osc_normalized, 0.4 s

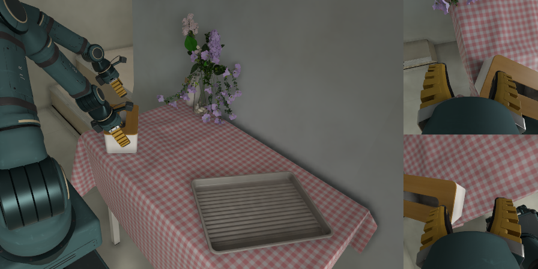R 433 139 140, 50 -2 -86, -29 -95 -14, 71. L 601 417 146, 48 -23 -85, -36 -93 5, 71. Camera -12 -640 779, 61 55 -57, 72 -69 11

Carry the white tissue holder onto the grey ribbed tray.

[0.165, 0.085, 0.056, 0.128, -0.019, 0.425, -0.53, -0.208, -0.076, 0.023, 0.014, -0.037, 0.359, -0.60]
